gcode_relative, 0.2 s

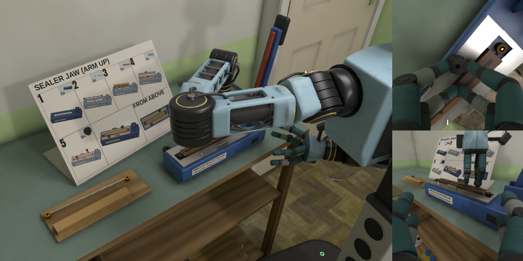R 205 196 92, 56 83 -2, 83 -56 1, 112, tips 19 -66 131, 19 66 131, -19 66 131, -19 -66 131. L 345 320 85, 0 0 -100, -60 -80 0, 20, tips 18 18 131, 19 -18 131, -19 -6 128, -19 7 128. Base. Camera -430 750 757, 71 -33 -62, -39 -92 4

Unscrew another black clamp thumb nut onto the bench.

T2 G91 G1 X-2.2 Y-4.1 Z-0.2 A0.0 B0.0 C13.9 S4.9
T2 M100 (thumb) 0.0 -1.0 -1.1
T2 M100 (index) 0.0 1.4 -1.3
T2 M100 (middle) 0.0 2.4 -1.5
T2 M100 (ring) 0.0 -2.5 -1.3
